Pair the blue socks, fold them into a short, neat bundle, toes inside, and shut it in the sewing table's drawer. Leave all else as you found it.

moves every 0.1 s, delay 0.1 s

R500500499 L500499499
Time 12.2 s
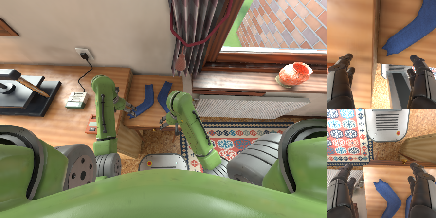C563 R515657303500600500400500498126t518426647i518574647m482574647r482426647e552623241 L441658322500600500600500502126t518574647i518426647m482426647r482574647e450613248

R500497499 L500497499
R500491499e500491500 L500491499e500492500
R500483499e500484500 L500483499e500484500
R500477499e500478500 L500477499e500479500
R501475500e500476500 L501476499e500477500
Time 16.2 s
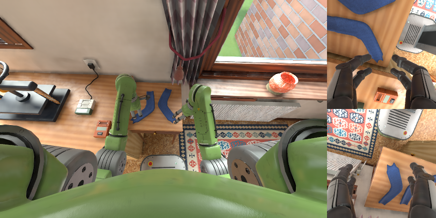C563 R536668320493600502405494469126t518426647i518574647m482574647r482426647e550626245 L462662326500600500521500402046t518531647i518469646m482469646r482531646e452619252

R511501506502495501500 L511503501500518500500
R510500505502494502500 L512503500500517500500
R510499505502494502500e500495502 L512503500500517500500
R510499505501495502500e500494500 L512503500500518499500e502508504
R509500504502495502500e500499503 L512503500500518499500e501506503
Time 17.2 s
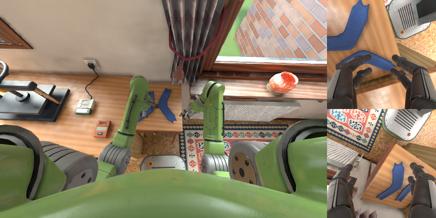C563 R546668327485599506414490450126t518426647i518574647m482574647r482426647e550625248 L475666328500600500454499411046t518531647i518469646m482469646r482531646e455623256

R508499503502495502500 L513504500500518499500
R508500504502495502500 L512504500500517499500
R508499504503495503500 L513504500500517500500
R508499503503495503500 L513504501501518500500
R508500503503496502500 L513505501500518500500
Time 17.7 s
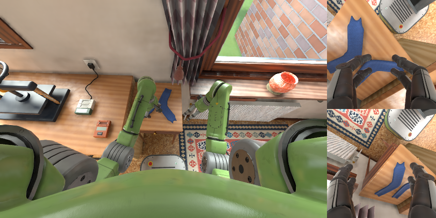C563 R551668330479597509420488441126t518426647i518574647m482574647r482426647e550625250 L482669329499600499427499432046t518531647i518469646m482469646r482531646e457625259

R507500502503496502500 L512505500500518500500
R507499502503495502500 L512505500500517499500
R507499503503495502500 L512505500500517499500
R506500503503496502500 L512505499500518500500
R507500502503496502500 L512505499500518500500
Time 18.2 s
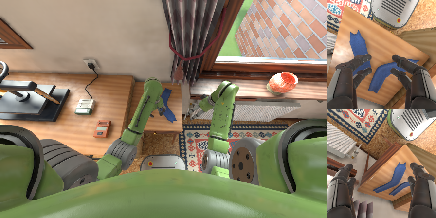C563 R555668332474596512426489434126t518426647i518574647m482574647r482426647e551625251 L489672329500600499408499461046t518531647i518469646m482469646r482531646e459627261

R506499501503495503500 L512505500501517500500
R506499502503496503500 L512505499501518500500
R506499502504496502500 L511505499500518499500
R506499501504496502500 L511505499500517499500
R505499501503496502500 L511505500500517500500
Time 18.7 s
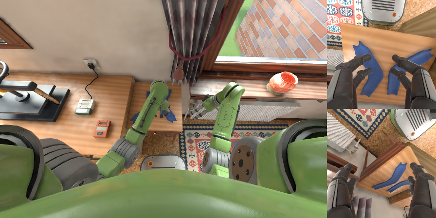C563 R558668333468593516433490426126t518426647i518574647m482574647r482426647e552625252 L497675330500600500400500497046t518531647i518469646m482469646r482531646e461630263

R505500501503496502500 L511506500500518500500
R505500501504496502500 L512507499500518500500
R505500501504496502500 L512507499500518500500
R506500501504496502500 L511507499500518499500
R505499501504496503500 L511507499500517499500
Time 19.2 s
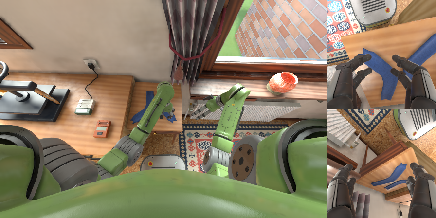C563 R561668334462591520440492421126t518426647i518574647m482574647r482426647e553626253 L503680330499600499405499532046t518531647i518469646m482469646r482531646e464631265

R505499500504496503500 L511508499501517500500
R505499500504496502500 L511508500501518500500
R504499500504496502500 L511508499500518500500
R504499500504496502500 L511508499500517499500
R504499500504496502500 L511508500500517499500
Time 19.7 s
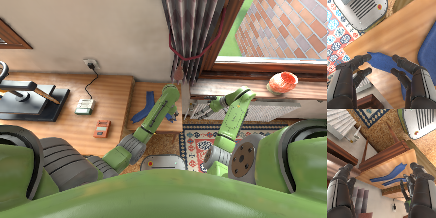C563 R564668335456587523446495416126t518426647i518574647m482574647r482426647e554626254 L510684330499600500421499561046t518531647i518469646m482469646r482531646e467633267

R504499500504496502500 L511508499500517500500
R503500499503497502500 L509507499501515500500
R502500499503498502500 L507506499501513499500
R501499499502498501500 L506504499500510499500
R501499499501498500500 L503502499500506500500
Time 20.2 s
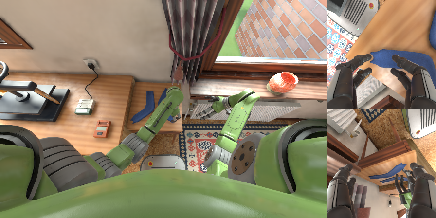C563 R566668335452584525451498413126t518426647i518574647m482574647r482426647e555627255 L515688330499600500439500579046t518531647i518469646m482469646r482531646e469633268

R500500499501499500500 L501501499500503500500
hold
hold
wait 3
R499498498 L498499499
hold
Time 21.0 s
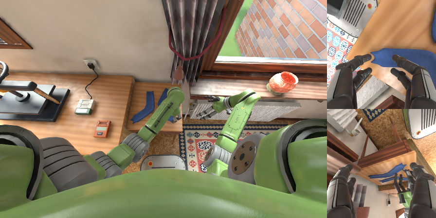C563 R566668335452584526452499412126t518426647i518574647m482574647r482426647e555628255 L515689330499600500442500582046t518531647i518469646m482469646r482531646e469633268

hold
hold
Re501507502 L500501499e500499500
L500503499e500500500
L499506499
L499508499
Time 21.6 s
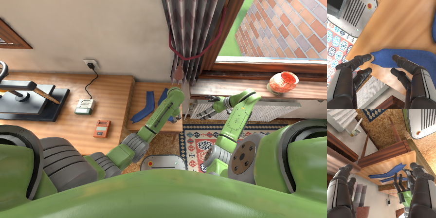C563 R566667335452584526452499412126t518426647i518574647m482574647r482426647e555629255 L515689330499600500442500582046t518531647i518469646m482469646r482531646e469633268

L499511500
L499512500
L499511500
L499509500
L500507499
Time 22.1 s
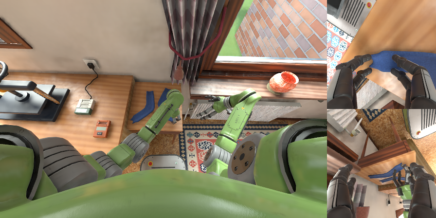C563 R566667335452584526452499412126t518426647i518574647m482574647r482426647e556629255 L515695330499600500442500582046t518531647i518469646m482469646r482531646e469634268

L500504499
L499502499
hold
hold
Lt500497500i500502500m500502500r500498500
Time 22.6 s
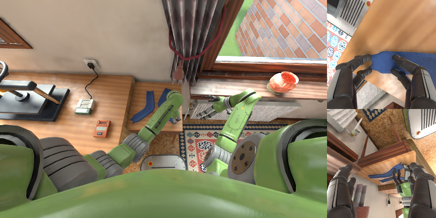C563 R566667335452584526452499412126t518426647i518574647m482574647r482426647e556629255 L515697331499600500442500582046t518531647i518469646m482469646r482531646e469634269

Lt500492500i500508500m500508500r500492500
Lt500489500i500512500m500512500r500489500
Lt500497499i500505499m500505499r500495499
L499502498t500493498i500510498m500510498r500490498
Lt500491498i500511497m500512497r500488497
hold
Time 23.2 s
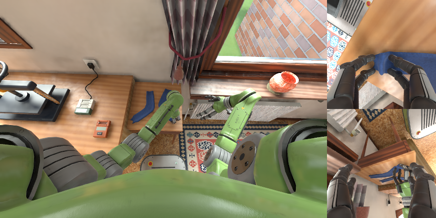C563 R566667335452584526452499412126t518426647i518574647m482574647r482426647e556629255 L515697330499600500442500582027t518522646i518479645m482479645r482521645e469634268

Lt500495499i500507498m500507498r500493498
Lt500496499i500505499m500504499r500495499
Lt500499501i500501501m500501501r500499501
Li500498502m500498502r500502502
Lt500502502
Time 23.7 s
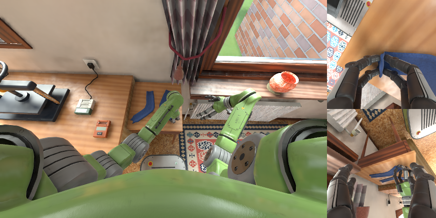C563 R566667335452584526452499412126t518426647i518574647m482574647r482426647e556629255 L515697330499600500442500582006t518512644i518490644m482489644r482511644e469634268

Lt500501501
Lr500501501
Lt500495498i500508497m500508497r500492497
Lt500488495i500518492m500517492r500482492
Lt500484492i500523488m500523488r500477488
Lt500485493i500521489r500478489
Lt500485493m500522489
hold
Lt500485493i500521489
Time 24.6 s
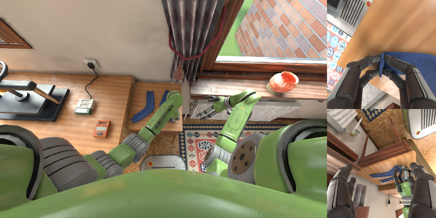C563 R566667335452584526452499412126t518426647i518574647m482574647r482426647e556629255 L515697330499600500442500582001t519509644i518492644m482492644r482508644e469634268

Lm500522488r500478488
hold
Lt500484492m500523488
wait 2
L499496500i500522488r500477488e500494500
L499492500
L499487501
L498483501
L496477503
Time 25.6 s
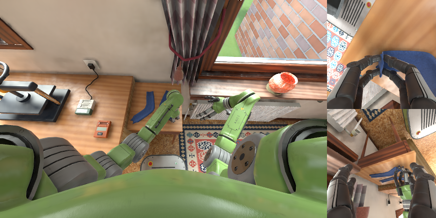C563 R566669335452584525452499412126t518426647i518574647m482574647r482426647e555629255 L515693331499600500442500582001t519509644i518492644m482492644r482508644e469633268

L495474504
L496472505
L495472506
L494473507500501500500
L494474508
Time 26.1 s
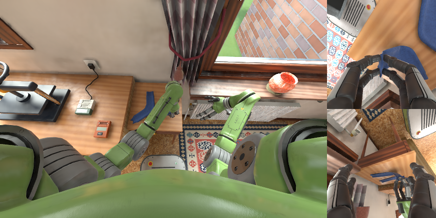C563 R566669335452584526452499412126t518426647i518574647m482574647r482426647e555629255 L513680334500600500443500582001t519509644i518492644m482492644r482508644e469630270

L494474510500501500500
L493474511500501500500
L492475511500502501500
L493476510
L493475511
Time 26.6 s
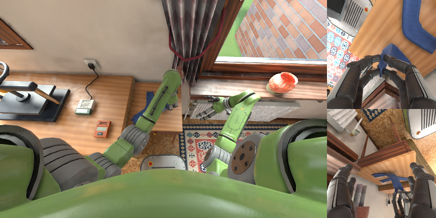C563 R566669335452584526452499412126t518426647i518574647m482574647r482426647e555629255 L510666340499600501445499583001t519509644i518492644m482492644r482508644e470624275

L493475511
L493475510500501500500
Re500501501 L492475510e500479510
L492475510
L492475510
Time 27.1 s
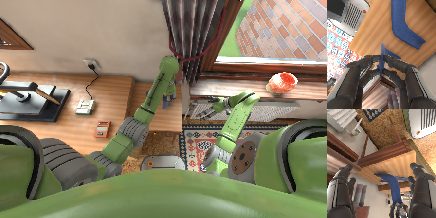C563 R566670335452584526452499412126t518426647i518574647m482574647r482426647e555631255 L506654346499600500446499584001t519509644i518492644m482492644r482508644e471616280

L492476510500499500500
L492475511
L492476511500499500500
L492475511
L492475511500499500500
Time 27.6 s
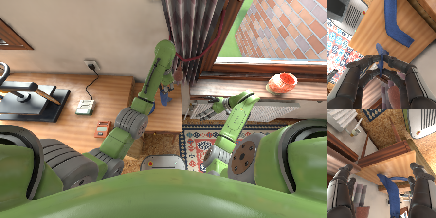C563 R566670335452584526452499412126t518426647i518574647m482574647r482426647e555631255 L502639353499600500444499583001t519509644i518492644m482492644r482508644e471603287

L492476511
L492479510500499500500
L494483507500499500500
L495486505
L496490503
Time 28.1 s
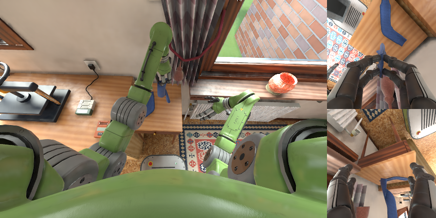C563 R566670335452584526452499412126t518426647i518574647m482574647r482426647e555631254 L499630358499600500443500582001t519509644i518492644m482492644r482508644e471595291

R499499499 L498494501501499500500
hold
L499500499500500500500
hold
hold
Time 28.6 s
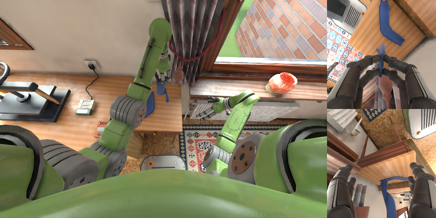C563 R566670335452584526452499412126t518426647i518574647m482574647r482426647e555631255 L498628359499600500442499582001t519509644i518492644m482492644r482508644e471593292

hold
hold
hold
hold
hold
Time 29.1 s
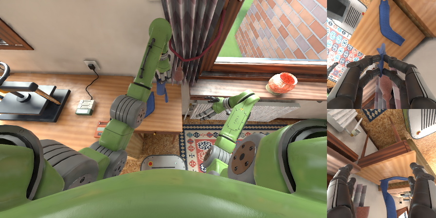C563 R566670335452584526452499412126t518426647i518574647m482574647r482426647e555631254 L498628359499600500442499582001t519509644i518492644m482492644r482508644e471593292

hold
hold
hold
hold
hold
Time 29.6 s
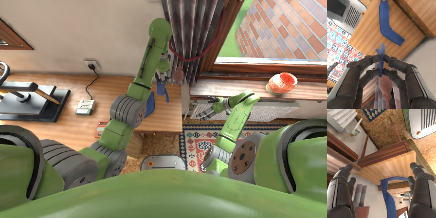C563 R566670335452584526452499412126t518426647i518574647m482574647r482426647e555631254 L498628359499600500442499582001t519509644i518492644m482492644r482508644e471593292

hold
hold
hold
hold
hold
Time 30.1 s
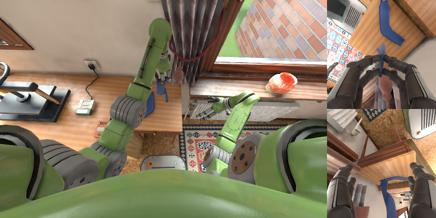C563 R566670335452584526452499412126t518426647i518574647m482574647r482426647e555631254 L498628359499600500442499582001t519509644i518492644m482492644r482508644e471593292

hold
hold
hold
hold
hold
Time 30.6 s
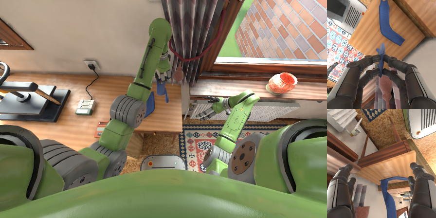C563 R566670335452584526452499412126t518426647i518574647m482574647r482426647e555631254 L498628359499600500442499582001t519509644i518492644m482492644r482508644e471593292

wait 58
L498499500500499500500
L498499501500497500500
L497499502500495500500
Re500501501 L496499503500494500500e498495502
L495499503500492499500e497494502
Re500500501 L494499504501491499500e497493502
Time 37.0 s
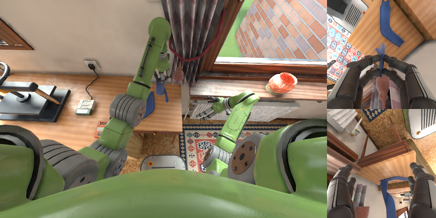C563 R566670335452584526452499412126t518426647i518574647m482574647r482426647e555631254 L497628360499600500437500578001t519509644i518492644m482492644r482508644e470592293

Re501501501 L493500505501489500500e497492502
Re501502501 L492500506500487500500e497492504
Re501502501 L492500506500487500500e497494505
L492500506500487500500
L492500506501487500500
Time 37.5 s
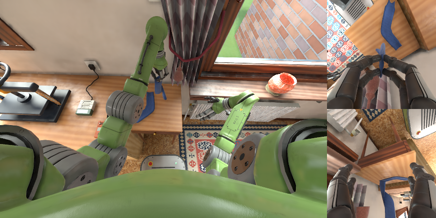C563 R566670335452584526452499412126t518426647i518574647m482574647r482426647e555632255 L494629364499600500422500562001t518509644i518492644m482492644r482508644e469588294

L492500506501487500500
L492500506500487500500
L492500506500487500500
L493500506501487500500
L492500506501486500500e498501506
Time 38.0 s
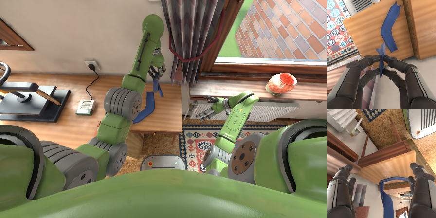C563 R566670335452584526452499412126t518426647i518574647m482574647r482426647e556632255 L489629368499600500408499539001t518509644i518492643m482492644r482508644e467586297

L492500505500486500500e498501507
L492500505500487500500
L493500506501487500500
L492500506501487500500
L492500505500487500500
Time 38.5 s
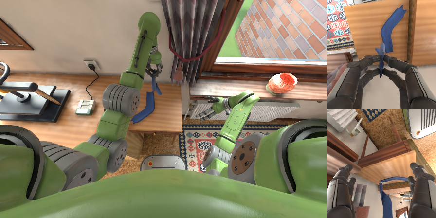C563 R566670335452584526452499412126t518426647i518574647m482574647r482426647e556632255 L486629372499600500401499514000t518509644i518492643m482492644r482508644e466585299

L492501505500487500500
L492501505500487500500
Re500499501 L492500505501487499500e497504506
L492501505501487500500e497505506
L492501505500487500500e498500506
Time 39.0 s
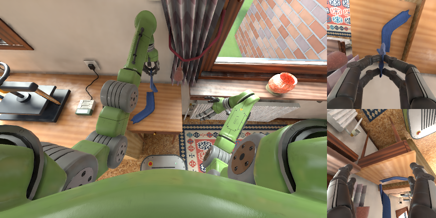C563 R566670335452584526452499412126t518426647i518574647m482574647r482426647e555632254 L482630375500600500400500491000t518509645i518492643m482492644r482508644e465585302

L493501505500487500500
L492502504500487500500
L492501505501487500500
L493501505501487500500e497500505
Re501500501 L493501504500488500500e498504507
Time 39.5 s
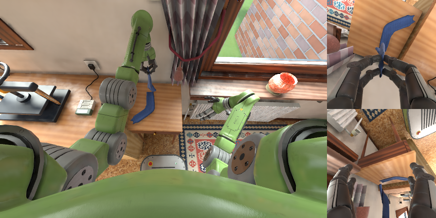C563 R566670335452584526452499412126t518426647i518574647m482574647r482426647e555631254 L478631379500600500406499467000t518509645i518492643m482492644r482508644e463584304

L494500503500490500500
L495500502501492500500
L496501502501493500500
L496500501500495500500
L497500500500496500500
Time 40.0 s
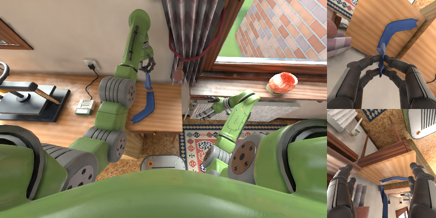C563 R566669335452584526452499412126t518426647i518574647m482574647r482426647e556631254 L475631381499600500414499449000t518509645i518493643m482492644r482508644e462584306

hold
hold
L499499499
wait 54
L499501499
L499504498
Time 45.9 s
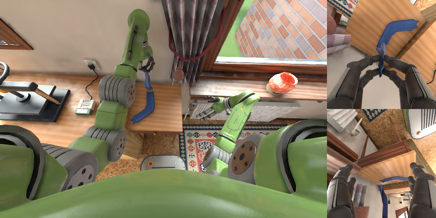C563 R566669335452584526452499412126t518426647i518574647m482574647r482426647e556631254 L475632381499600500415499447000t518509645i518493643m482491644r482508644e462584306

L499507498
L499509498
L499512497
L500514495
L500514493
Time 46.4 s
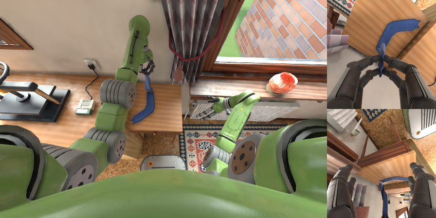C563 R566669335452584526452499412126t518426647i518574647m482574647r482426647e556631254 L474637381499600500415499447000t518509645i518493643m482491644r482508644e462587306

L499513491500499499500
L499512489
L499512487
L500510487
L500510487500499501500
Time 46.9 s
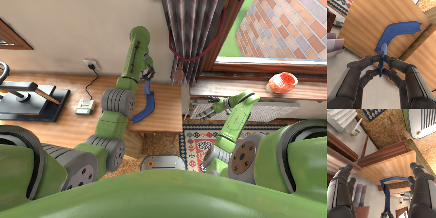C563 R566669335452584525452499412126t518426647i518574647m482574647r482426647e556631254 L475644375500600500416500446000t518509645i518493643m482491644r482508644e461593301

L500510488
L499511488499499500500
L499511488
L499511488
L499512487500499500500
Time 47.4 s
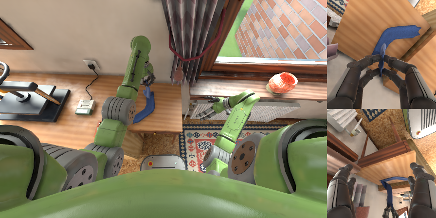C563 R566669335452584525452499412126t518426647i518574647m482574647r482426647e556631255 L475650369500600499416499445000t518509645i518493643m482491644r482508644e461598295

L499511488
L499511488
L498510487500499500500
L498511487
L498512487
